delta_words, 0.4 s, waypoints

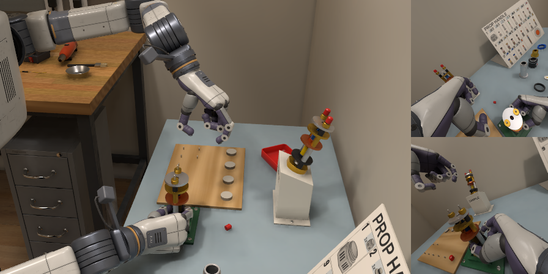R -59 611 744, 15 37 92, 99 -12 -12, 6, tips 22 33 123, 17 63 125, 7 45 63, -10 42 56, -22 42 51. L -1 452 781, -7 98 -17, -91 1 42, 31, tips 16 -16 108, 15 -81 114, 6 -44 74, -10 -41 66, -22 -39 59. Base. Camera 1475, 0 50 87, 100 -1 0

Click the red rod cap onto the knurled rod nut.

R left 1 down 12 tipnear 1 tipleft 1 close 6t494503499i499495499m500500500r500500501l501500500 L right 46 down 68 near 38 tipnear 13 cw 25 tipleft 9 close 14t501492498i502511494m500501500r500500500l500500500 B500500500
